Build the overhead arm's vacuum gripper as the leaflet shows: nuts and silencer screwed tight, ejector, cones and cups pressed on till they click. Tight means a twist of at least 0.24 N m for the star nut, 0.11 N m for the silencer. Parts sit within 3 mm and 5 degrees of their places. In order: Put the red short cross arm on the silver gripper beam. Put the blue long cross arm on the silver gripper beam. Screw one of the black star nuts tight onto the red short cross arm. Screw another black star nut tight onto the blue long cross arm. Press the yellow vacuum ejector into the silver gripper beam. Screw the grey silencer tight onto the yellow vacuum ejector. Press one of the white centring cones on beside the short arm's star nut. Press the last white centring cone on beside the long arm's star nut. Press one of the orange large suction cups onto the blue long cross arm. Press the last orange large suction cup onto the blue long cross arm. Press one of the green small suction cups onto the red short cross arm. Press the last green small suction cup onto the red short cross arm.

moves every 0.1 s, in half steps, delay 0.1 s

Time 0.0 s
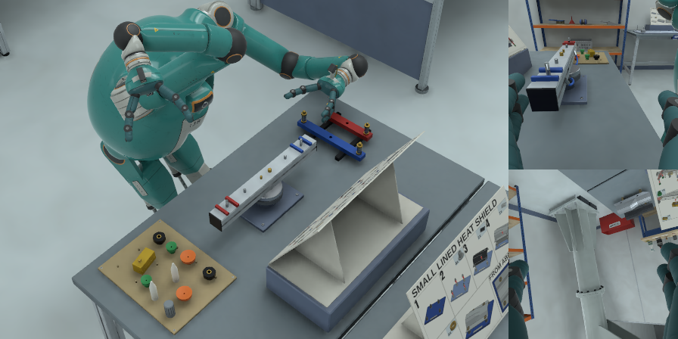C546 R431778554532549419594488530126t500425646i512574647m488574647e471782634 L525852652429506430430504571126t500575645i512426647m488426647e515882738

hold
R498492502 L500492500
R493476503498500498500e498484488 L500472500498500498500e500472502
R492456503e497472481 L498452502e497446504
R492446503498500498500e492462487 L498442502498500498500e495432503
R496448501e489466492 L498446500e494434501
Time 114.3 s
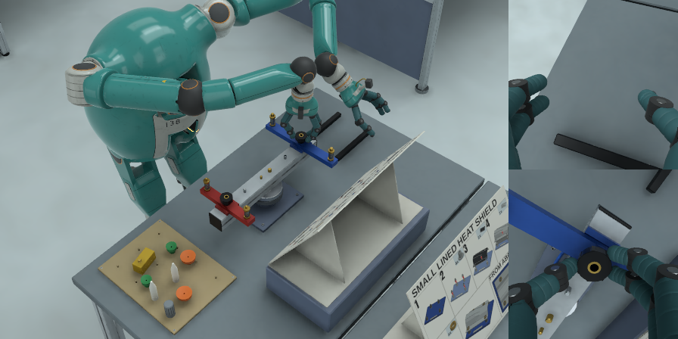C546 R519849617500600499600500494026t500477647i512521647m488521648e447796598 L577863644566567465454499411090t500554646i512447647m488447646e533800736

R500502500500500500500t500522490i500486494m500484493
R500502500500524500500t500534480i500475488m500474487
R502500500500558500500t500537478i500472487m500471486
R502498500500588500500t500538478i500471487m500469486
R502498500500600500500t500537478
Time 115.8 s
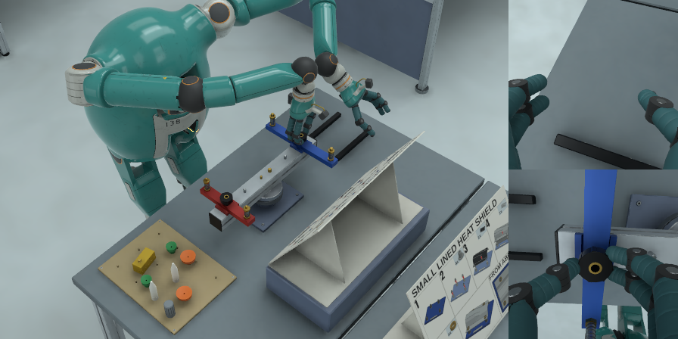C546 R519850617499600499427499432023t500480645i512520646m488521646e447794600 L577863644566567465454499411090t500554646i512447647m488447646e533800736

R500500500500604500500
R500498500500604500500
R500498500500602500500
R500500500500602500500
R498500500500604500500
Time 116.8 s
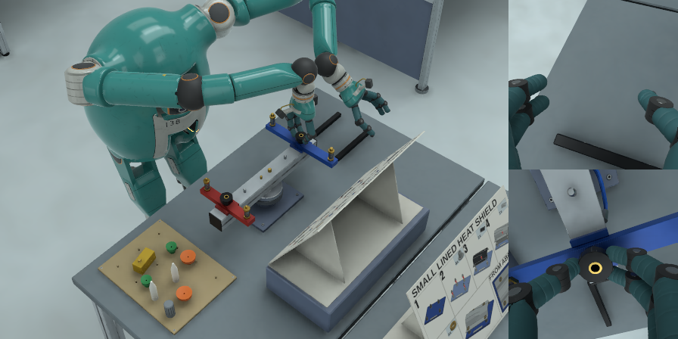C546 R519850616499600499466500594023t500480645i512520646m488521646e447792600 L577863644566567465454500411090t500554646i512447647m488447646e533800736

R500500502500602500500
R500500502500602500500
R500500502498604500500
R500500502498604500500
R500500502500596500500
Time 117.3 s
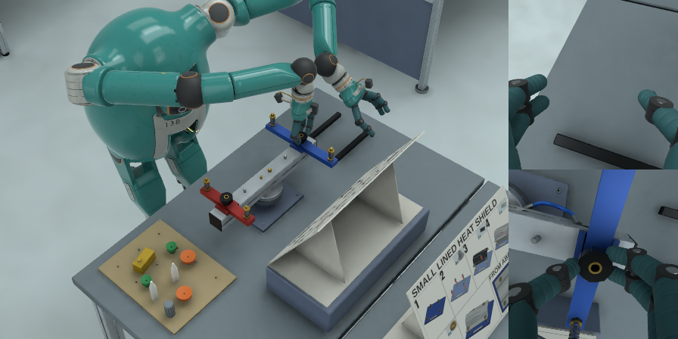C546 R519850616500600499559501581023t500480645i512520646m488521646e446790599 L577863644566567465454499411090t500554646i512447647m488447646e533800736

R502500502500560500500
hold
hold
hold
R502500500500506500500t500520492i500484495m500483495
R502500500500510500500t500501500i500499500m500499500
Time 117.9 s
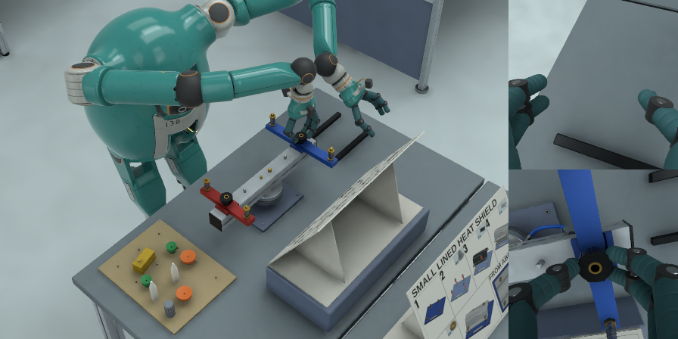C546 R519850616500600499579501562023t500480645i512520646m488521646e446790599 L577863644566567465454499411090t500554646i512447647m488447646e533800736

R502500500500498500500t500499500i500501500m500501500
R502500500500476500500t500498500i500503500m500503500
R500500500500440500500t500498500i500504500m500504500
R500500498500410500500t500495499i500507500m500507500
R502500498500398500500t500494499i500505500
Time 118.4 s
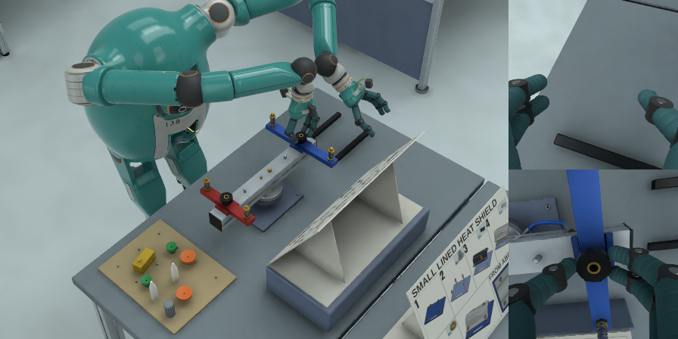C546 R519850616500600500558500581031t500475646i512524646m488524647e446790599 L577863644566567465454499411090t500554646i512447647m488447646e533800736

R502500500500396500500t500495500
R500500500500396500500t500498500m500501500
R500500500500396500500i500501500
R502500500500394500500
R502500500500394500500
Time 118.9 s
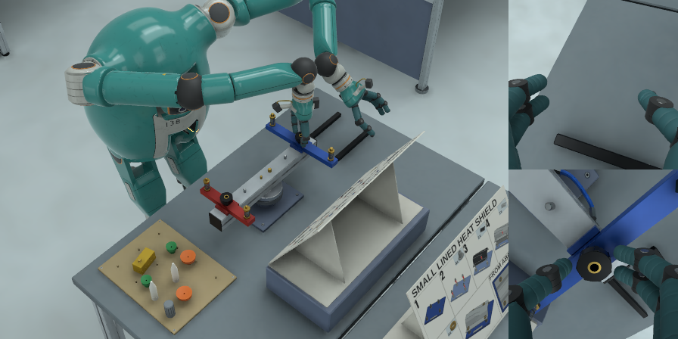C546 R519849616500600499464500593041t500470645i512528646m488529647e447792599 L577863644566567465454499411090t500554646i512447647m488447646e533800736

R500502502500396500500
R500500502500396500500
R500500500500396500500
R502500500500396500500
R502500502500394500500
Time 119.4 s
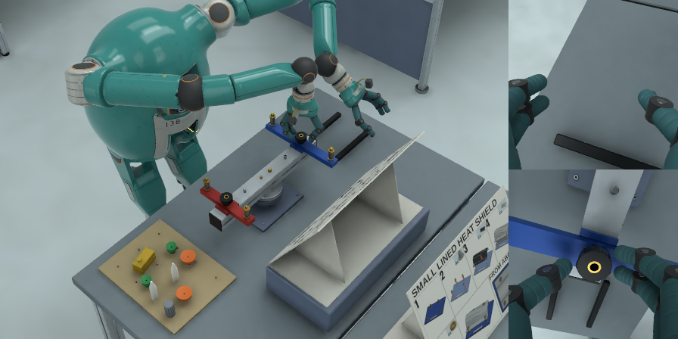C546 R519850616499600499402500520041t500470645i512528646m488528647e447794600 L577863644566567465454499411090t500554646i512447647m488447646e533800736

R500500502500394500500
R498500502502396500500
R500500500502396500500
R500500500500396500500
R500500500500396500500
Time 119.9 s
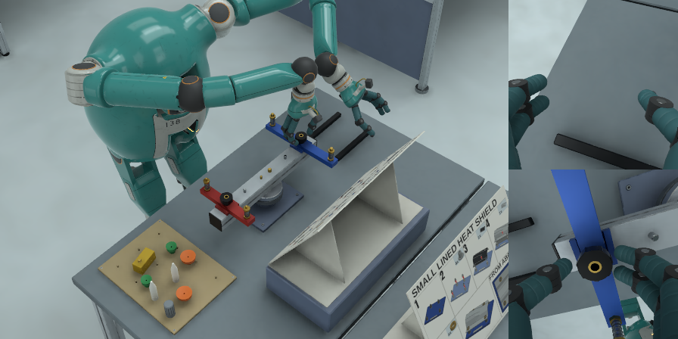C546 R519850617499600500430499428041t500470645i512528646m488528647e447795600 L577863644566567465454499411090t500554646i512447647m488447646e533800736

R498500500500396500500
R498500500500394500500
R500498500500394498500
R500500500502396500500
R498500500502396500500
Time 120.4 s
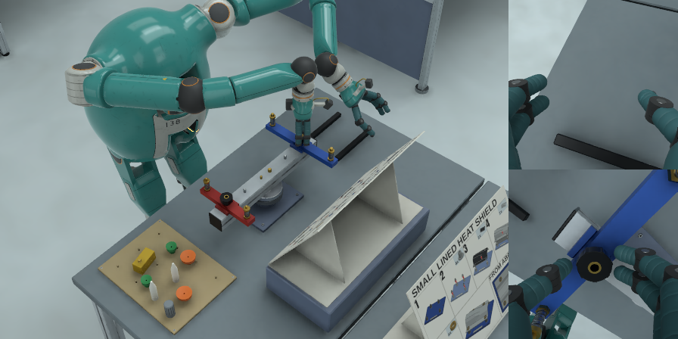C546 R519849617500600499523499403041t500470645i512528646m488528647e447795599 L577863644566567465454499411090t500554646i512447647m488447646e533800736

R498500500500396500500
R500500498500394500500
R500502500500396500500t500504500i500496500m500495500
R500500500500406500500t500511500i500488500m500487500
R500500500500422500500t500511500
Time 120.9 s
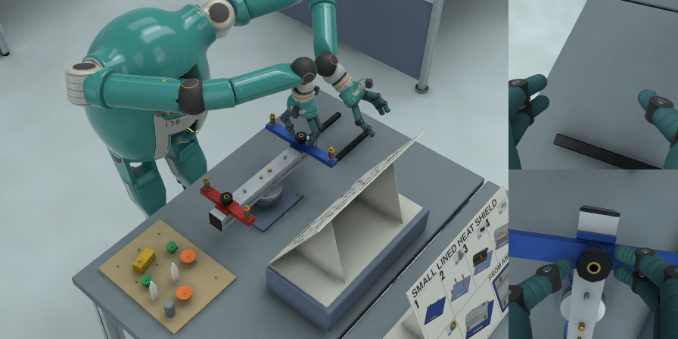C546 R519850617500600499594500465037t500472645i512527646m488526647e447796598 L577863644566567465454499411090t500554646i512447647m488447646e533800736

R500500500500448500500t500511500i500488500m500489499
R500500500500474500500t500506498i500496499m500494498
R500502500500500500500t500521491i500485494m500483493
R500502500500524500500t500534481i500475488m500473487
R500500500500558500500t500537478i500472486m500469485
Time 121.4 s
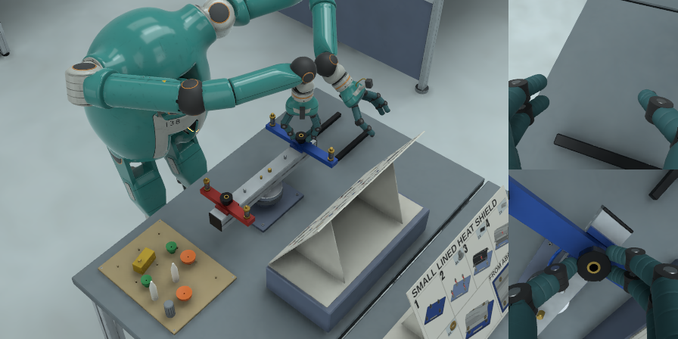C546 R519850617500600499600500493024t500478646i512519647m488520647e447796598 L577863644566567465454499411090t500554646i512447647m488447646e533800736

R500500500500586500500t500538478i500471486m500468485
R500500502500600500500
R502498502500602500500
R502500500500602500500
R502500500500602500500
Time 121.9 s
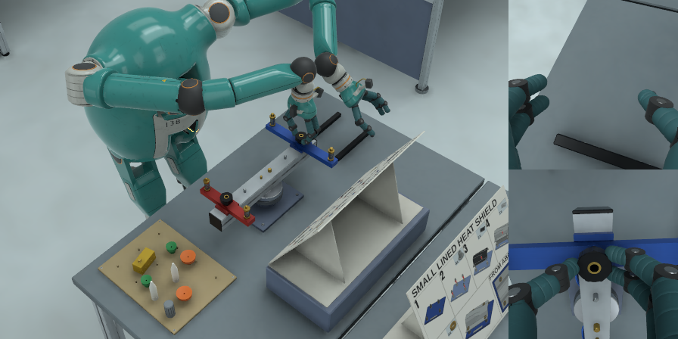C546 R519850617500600499561500421023t500479645i512519646m488520647e447795598 L577863644566567465454499411090t500554646i512447647m488447646e533800736

R502500500500602500500
R502500500500602500500
R502500500500602500500
R502500500500602500500
R502500500500602500500
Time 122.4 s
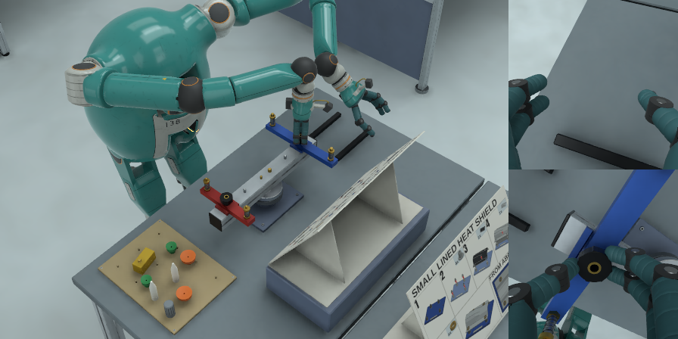C546 R519850617499600499469499405023t500479645i512519646m488520647e447795599 L577863644566567465454499411090t500554646i512447647m488447646e533800736

R502500500500602500500
R502500500500602500500
R502500500500602500500
R502500500500600500500
R500500500500600500500
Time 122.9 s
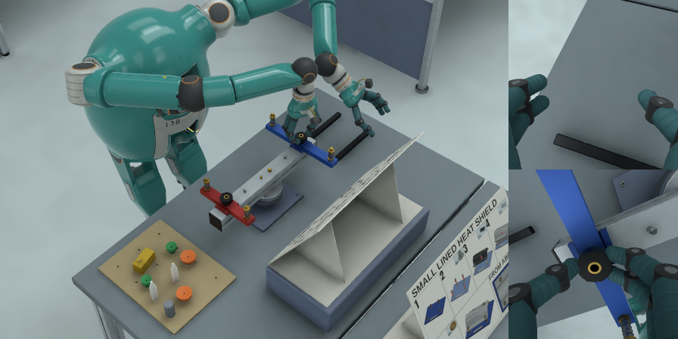C546 R519850617499600499404499472023t500479645i512519646m488520647e447794600 L577863644566567465454499411090t500554646i512447647m488447646e533800736

R500500500500602500500
R500500500498602500500
R500500500498602500500
R500500500500602500500
R500500500500602500500
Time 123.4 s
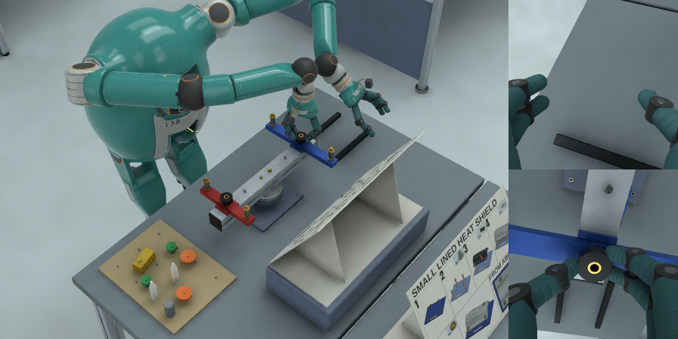C546 R519850616499600499423500563023t500479645i512519646m488520647e447793600 L577863644566567465454499411090t500554646i512447647m488447646e533800736

R500500500500602500500
R500500500498602500500e499502496
R500500500498600500500
R500500500500590500500
R500500500500576500500
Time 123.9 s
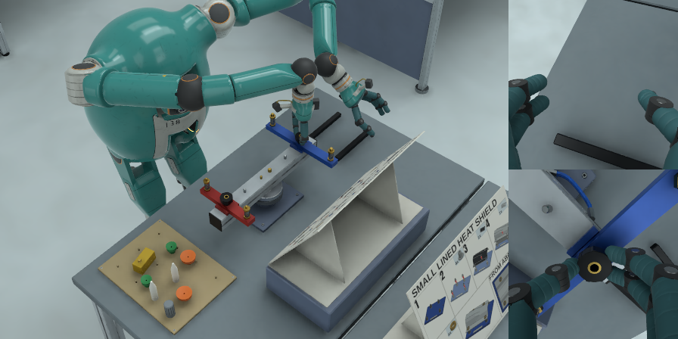C546 R519850616500600499506501600023t500479645i512519646m488520647e447792599 L577863644566567465454499411090t500554646i512447647m488447646e533801736

R500500500500562500500
R500500500500550500500
R500500500498530500500
R500500500498514500500
hold
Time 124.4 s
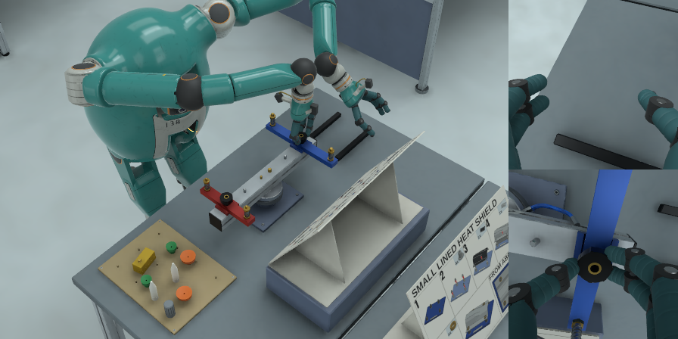C546 R519850616500600499547501588023t500479645i512518646m488520647e446792598 L577863644566567465454499411090t500554646i512447647m488447646e533800736

hold
R502500498500506500500t500529486i500478491m500474489
R502500498500510500500t500511497i500492498m500491498
R504500499500500500500t500499500i500501500m500501500
R504500499500478500500t500498500i500502500m500502500
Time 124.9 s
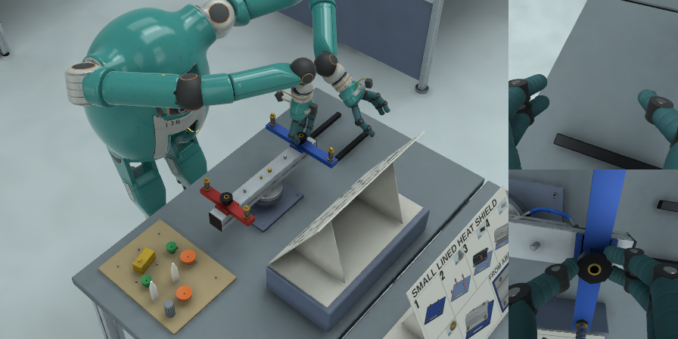C546 R519850617500600500551500586024t500478645i512518646m488521647e446791598 L577863644566567465454499411090t500554646i512447647m488447646e533800736

R504500499500442500500t500497500i500503500m500503500
R502502498500410500500t500497500i500504500m500504500
R500502498500398500500t500494500i500508500m500507500
R500500500500394500500t500494500i500508500
R502500500500394500500t500497500i500505500m500504499
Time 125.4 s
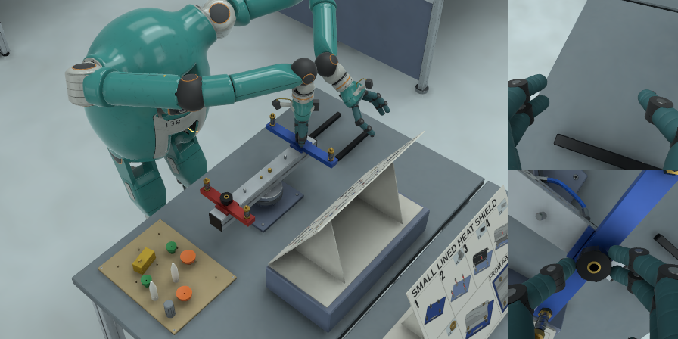C546 R519850616500600500484500599037t500472646i512525647m488526647e447793599 L577863644566567465454499411090t500554646i512447647m488447646e533801736

R502500500500394500500m500501499
R500500502500396500500t500501500
R500500502500396500500
R500500500500394500500
R500500500500394500500
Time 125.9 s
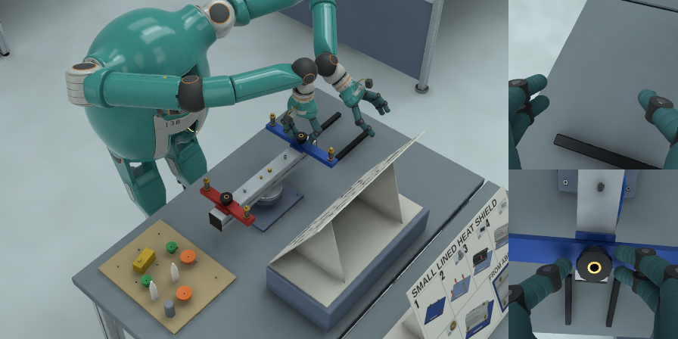C546 R519850616499600499408500539041t500470646i512529647m488528646e447794599 L577863644566567465454499411090t500554646i512447647m488447646e533801736

R500500502500394500500
R500500502500396500500
R500500500500396500500
R500500500502394500500
R500500502502394500500
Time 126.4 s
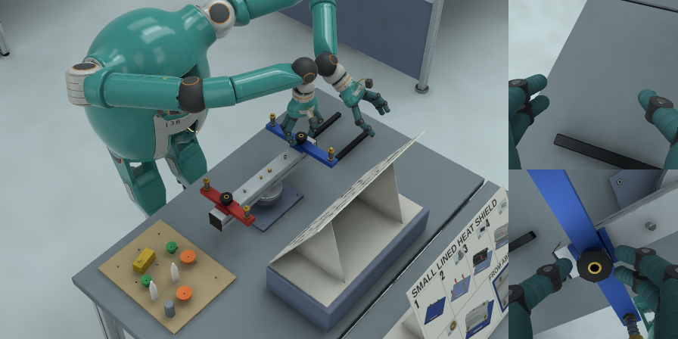C546 R519850617499600499418499443041t500470646i512529647m488528646e447795599 L577863644566567465454499411090t500554646i512447647m488447646e533801736

R500500500500396498500
R500500500500396498500
R498500500500394500500
R498500502500394500500
R500500500500396500500
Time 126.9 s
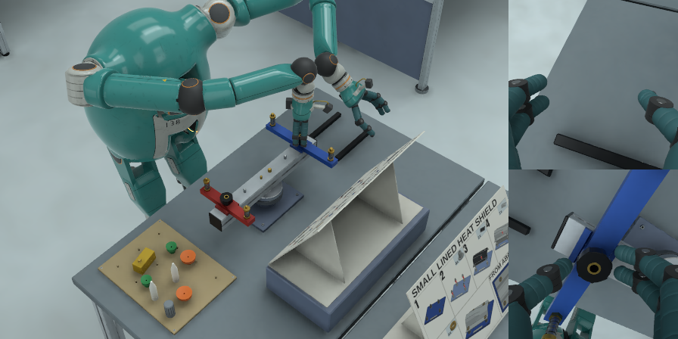C546 R519850617500600499504499400041t500470646i512529647m488528646e447796598 L577863644566567465454499411090t500554646i512447647m488447646e533801736

R500500498500396500500
R498500500500394500500
R498500500500394500500
R500500500500396500500t500504500i500496500m500496500
R500500500502406500500t500512500i500488500m500488500
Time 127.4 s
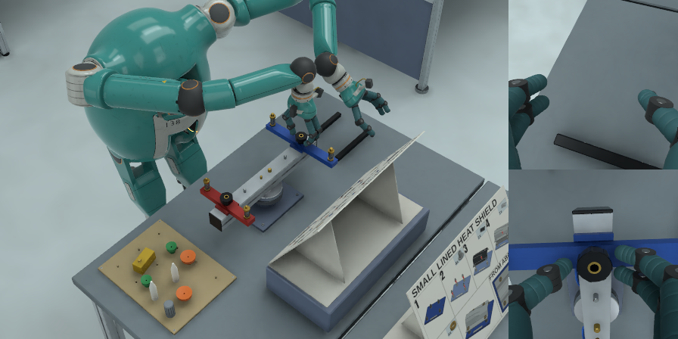C546 R519850617500600499586500449041t500470646i512529647m488528646e447796598 L577863644566567465454499411090t500554646i512447647m488447646e533801736

R500500498500420500500t500512500i500488500
R500500498500448500500t500512500i500488500m500488500
R500500498500476500500t500507497i500497498m500497498
R500502500500500500500t500522489i500485493m500486494
R500502500500518500500t500535479i500475487m500476488
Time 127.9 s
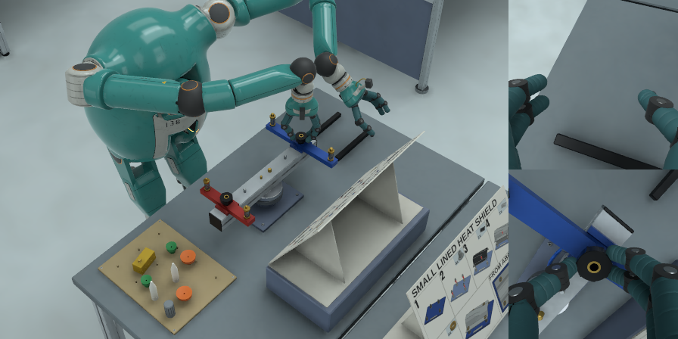C546 R519850616500600500600500498026t500477647i512521647m488520647e447797597 L577863644566567465454499411090t500554646i512447647m488447646e533801736

R502498500500522500500t500537478i500472487m500473487
R502498500500518500500t500538478i500471487m500471487
R502498500500514500500
R502498500500512500500t500537478
hold
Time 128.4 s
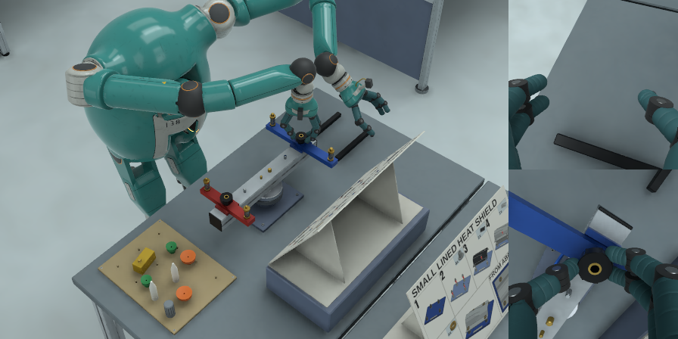C546 R519850617500600500599500483023t500479645i512519646m488520646e447797597 L577863644566567465454499411090t500554646i512447647m488447646e533800736

hold
R500498498500516500500
R500498498500530500500
R500498498500530500500
R501498496500524500500i500473488m500469486
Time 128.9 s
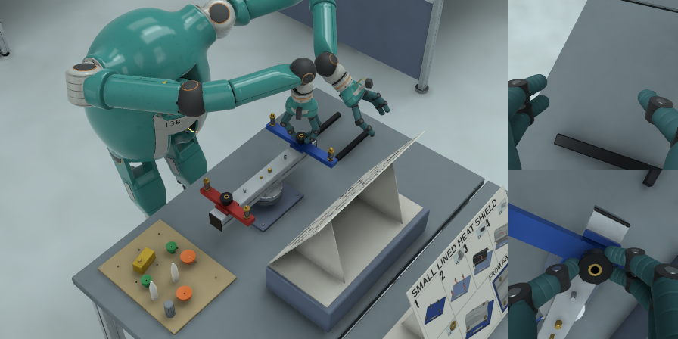C546 R519850617500600500595500470023t500480645i512518646m488521646e447797597 L577863645566567465454499411090t500554646i512447647m488447646e533800736

R501498494500516502500
Rt500536479i500475489m500467485
hold
hold
R499498492500516500500
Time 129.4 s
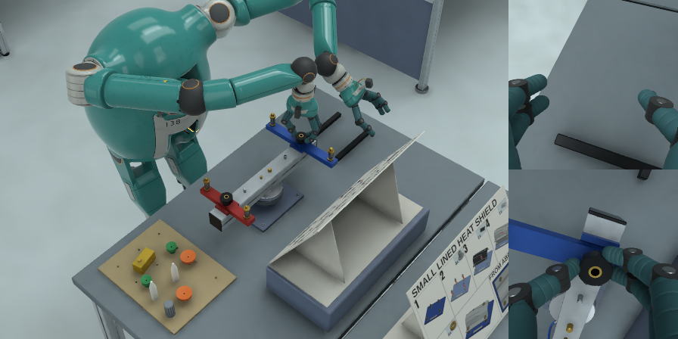C546 R519850618499600500593500462022t500480645i512517646m488522646e447796598 L577863645566567465454499411090t500554646i512447647m488447646e533801736

R499498492500528500500
R497498492498530500500
R497498492498526500500
Ri500479490m500466484
R495498489500508502500
